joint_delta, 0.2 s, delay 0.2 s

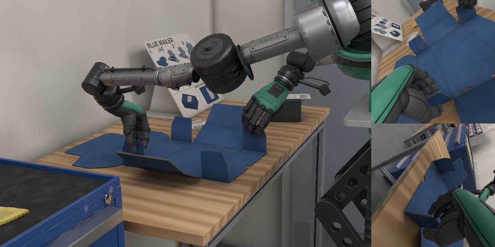R joints 9 60 -41 136 42 -46 -34, 337 -98 64, 46 -3 -88, 9 100 1, 26, tips 15 26 125, 21 67 126, 4 68 125, -12 68 121, -28 70 109. L joints 67 14 -49 29 87 -85 -85, 579 143 63, -9 0 -100, 2 100 0, 27, tips 15 -26 124, 21 -68 125, 4 -68 125, -12 -68 122, -28 -70 110. Torso joints 350. Base. Camera -150 1273 484, 45 -86 -26, -89 -45 -3

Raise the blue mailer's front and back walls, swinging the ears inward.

R501498499499499499500488t500506500i500494500m500495500r500495500l500495500 L500500500501500500500490t500495500i500504500m500505500r500506500l500505500 B500500500
